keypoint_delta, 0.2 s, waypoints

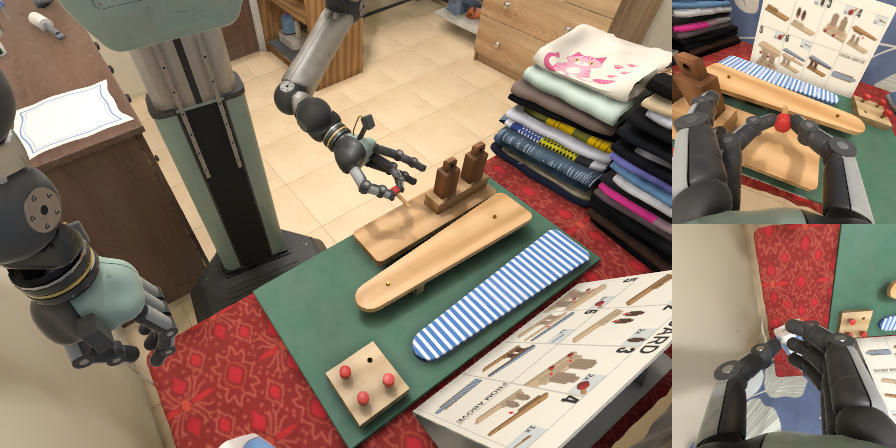R -253 436 197, 0 100 0, 84 -1 55, 6, tips 0 -13 145, 23 11 146, 0 11 146, -23 11 146. L 77 597 586, 67 32 -67, -67 -14 -73, 12, tips 0 15 144, 23 -78 145, 0 -15 146, -23 -78 145. Camera 730, -5 76 64, 100 6 0

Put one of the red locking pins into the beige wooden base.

R500500500497500497504500502t500500500i500500500m500500500r500500500 L502517534512485504497479486t500480490i500500500m500531484r500500500
